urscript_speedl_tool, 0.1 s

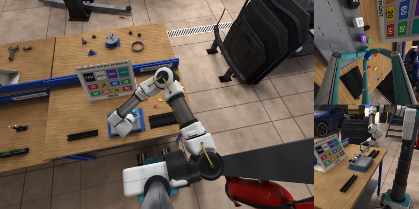R -184 1009 383, 0 79 61, 56 -51 66, 21, tips 0 -12 196, 19 5 198, -18 5 198. Base. Camera 1136, 0 91 41, 100 0 0

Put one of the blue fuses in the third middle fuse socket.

speedl(in_tool([0.036, -0.095, -0.019, 0.01, 0.29, -1.28]), a=5)
rq_move(246)
set_thumb([0.000, 0.000, 0.000])
set_index([0.000, 0.000, 0.000])
set_middle([0.000, 0.000, 0.000])
set_base([0.000, 0.000, 0.00])
